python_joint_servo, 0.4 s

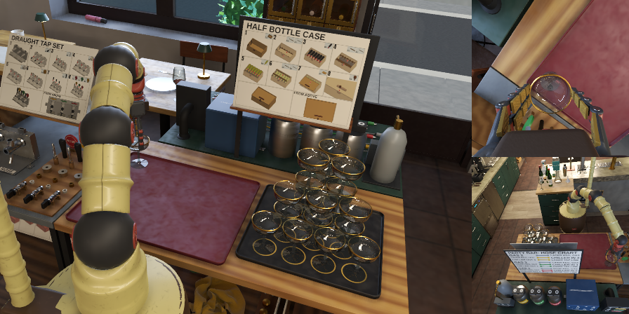R joints -19 43 19 56 0 62 73, 749 252 119, 0 0 -100, -80 -60 0, 88. Torso joints 259. Camera -522 -349 944, 83 14 -54, 21 -98 7
arm.servo_j([-0.337, 0.758, 0.330, 0.974, -0.001, 1.078, 1.271])
arm.gripper.move(0.088)
torso.move(0.259)

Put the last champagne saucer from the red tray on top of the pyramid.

arm.servo_j([-0.303, 0.665, 0.347, 1.047, -0.001, 1.080, 1.237])
arm.gripper.move(0.084)
